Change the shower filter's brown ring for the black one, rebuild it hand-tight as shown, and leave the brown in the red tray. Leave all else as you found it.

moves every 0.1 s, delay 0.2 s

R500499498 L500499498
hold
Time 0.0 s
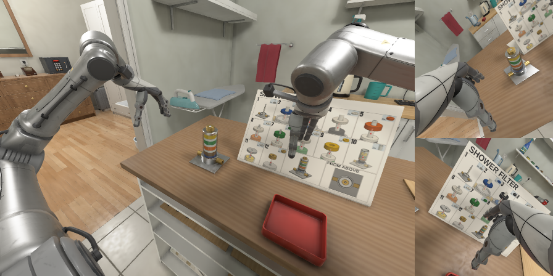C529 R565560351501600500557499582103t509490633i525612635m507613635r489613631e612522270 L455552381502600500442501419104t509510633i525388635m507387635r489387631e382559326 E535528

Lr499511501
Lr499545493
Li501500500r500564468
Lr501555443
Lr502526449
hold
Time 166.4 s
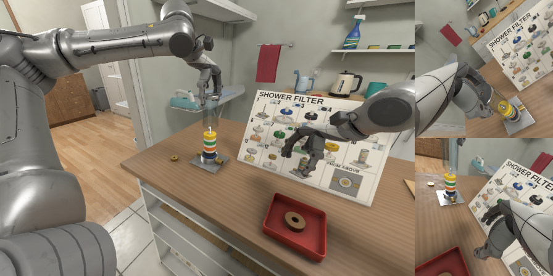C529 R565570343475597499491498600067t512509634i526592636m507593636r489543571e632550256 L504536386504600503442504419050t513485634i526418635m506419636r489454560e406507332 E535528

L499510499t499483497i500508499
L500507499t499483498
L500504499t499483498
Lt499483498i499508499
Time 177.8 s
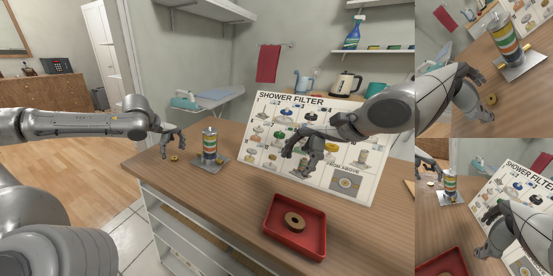C529 R566571343475597499491498600067t512509634i526592636m507593636r489543571e633551256 L467590389503600502442503419075t511495634i526403636m507404635r489457571e379533314 E535528

L500508498
L500504498
hold
hold
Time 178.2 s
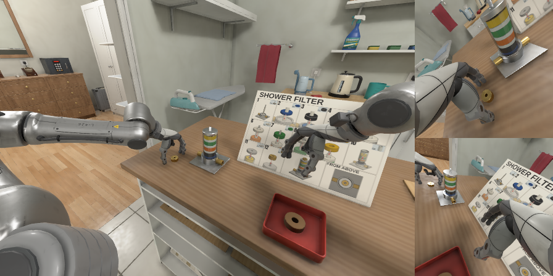C529 R566571343475597499491498600067t512509634i526592636m507593636r489543571e633551256 L467597389503600502442503419075t511495634i526403636m507404635r489457571e379533315 E535528

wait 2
L501499499499500501500t500499500i500501500m500502500
L501499499498500501500t501496500i500504500m500505500
L501499499
L500499499t501496500i500504500m500505500
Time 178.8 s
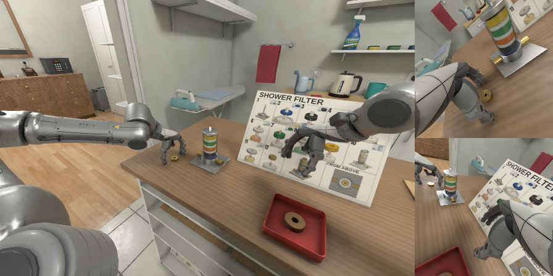C529 R566571343475597499491498600067t512509634i526592636m507593636r489543571e633551256 L467597389503600501442503419075t511495634i526403636m507404635r489457571e380532315 E535528

Lt501496500i500504500m500505500
Lt501496500i500504500m500505500
Lt501496500i500504500m500505500
Lt501496500i500505500m500505500
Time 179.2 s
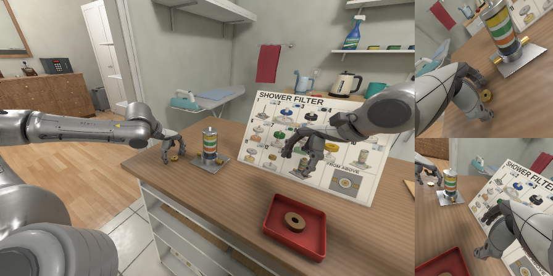C529 R566571343475597499491498600067t512509634i526592636m507593636r489543571e633551256 L467597389502600500442501419065t512490634i526408636m507410635r489457571e380532316 E535528

Lt501496500i500505500m500505500
Lt501496500i500505500m500505500
Lt501496500i500505500m500505500
Lt501496500i500506500m500505500
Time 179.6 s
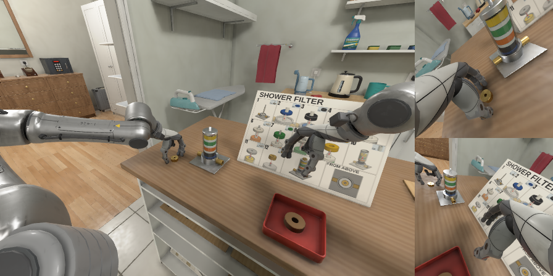C529 R566571343475597499491498600067t512509634i526592636m507593636r489543571e633551256 L467597389502600500442501419052t513485634i526415636m507417635r489457571e380532316 E535528

Lt501496500i500506500m500505500
Lt501496500i500506500m500505500
Lt501496500i500506500m500505500
Lt501496500i500506500m500505500
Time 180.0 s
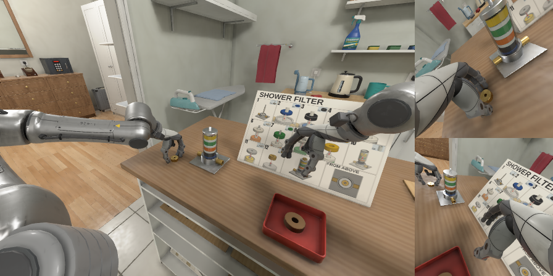C529 R566571343475597499491498600067t512509634i526592636m507593636r489543571e633551256 L467597389502600500442501419042t513481634i526421636m507423635r489457571e380532316 E535528

Lt501496500i500506500m500505500
Lt501496500i500506500m500505500
Lt501496501i500506500m500506500
Lt501496501i500507500m500506500
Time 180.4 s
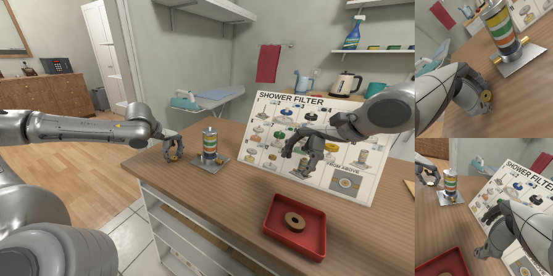C529 R566571343475597499491498600067t512509634i526592636m507593636r489543571e633551256 L467597389502600500442501419030t514475634i526429636m507429636r489457571e380532315 E535528

Lt500497499i499503499m500502499
Lt501489497i499505498m500504497r500500498
L500498499t502481495i498508497m500507496r500500497
L501491499t502479494i499509497m500508496r500500497
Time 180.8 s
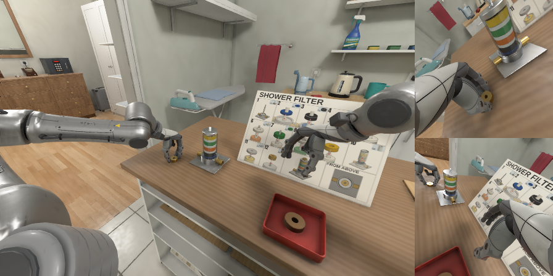C529 R566571343475597499491498600067t512509634i526592636m507593636r489543571e633551256 L467597389502600500442501419026t514475635i526433636m507433636r489457571e380532316 E535528

L501483499t502479494i498511496m500510496r500500497
L501473498t502480494r500500497
L501465499t502480494r500500497e501502501
L501458499t502480495i498511497r500499497
